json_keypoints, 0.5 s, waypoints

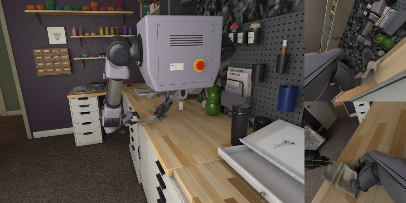R 571 -60 28, -55 61 -57, 82 31 -47, 19, tips 15 30 125, 22 64 125, 5 65 126, -11 40 66, -27 38 60. L 557 91 21, 49 -71 -50, -17 49 -86, 19, tips 15 -30 124, 22 -63 126, 5 -64 125, -11 -40 66, -27 -38 59. Base. Camera -703 283 495, 94 -23 -26, -25 -97 -4
{"right": {"points": [637.3, -133.7, 95.5, 554.5, -66.5, 37.0, 587.0, -54.3, 18.4], "thumb": [15.3, 29.8, 124.6], "index": [21.9, 63.7, 125.1], "middle": [5.0, 64.5, 125.6], "ring": [-11.3, 39.9, 65.8], "little": [-27.0, 37.6, 59.6]}, "left": {"points": [498.1, 176.2, 80.9, 554.1, 100.3, 4.3, 560.5, 81.4, 37.3], "thumb": [14.8, -30.0, 124.0], "index": [21.9, -63.3, 125.5], "middle": [5.0, -63.6, 125.2], "ring": [-11.3, -39.9, 65.7], "little": [-27.0, -37.6, 59.5]}, "base": [0.0, 0.0, 0.000]}

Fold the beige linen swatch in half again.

{"right": {"points": [650.1, -147.1, 120.3, 568.6, -80.9, 57.7, 607.8, -66.6, 38.6], "thumb": [15.3, 27.8, 124.6], "index": [22.0, 66.2, 125.6], "middle": [5.0, 68.7, 125.8], "ring": [-11.5, 40.3, 65.5], "little": [-27.3, 37.3, 60.0]}, "left": {"points": [494.6, 205.2, 95.8, 550.7, 129.5, 18.9, 556.4, 110.1, 52.1], "thumb": [15.0, -30.6, 124.4], "index": [21.9, -63.3, 125.6], "middle": [5.0, -63.9, 125.0], "ring": [-11.6, -40.3, 65.4], "little": [-27.4, -37.6, 59.1]}, "base": [-0.1, 0.1, 0.000]}
